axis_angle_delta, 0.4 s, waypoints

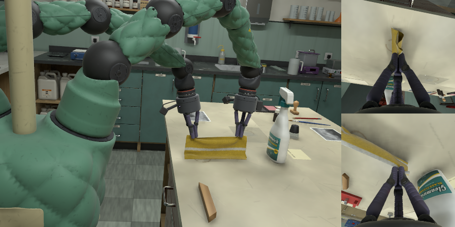R 360 -641 89, -11 8 -99, 90 -41 -13, 3. L 339 -465 85, -7 -24 -97, 80 57 -20, 4. Camera -775 -280 498, 95 -8 -29, -6 -100 7

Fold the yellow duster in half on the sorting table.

right position: 2.5 0.3 -1.5; rotation: -0.23 0.97 0.01 1.7; gripper: 0.3
left position: 2.3 0.3 -1.4; rotation: -0.02 1.00 -0.01 1.8; gripper: 0.1
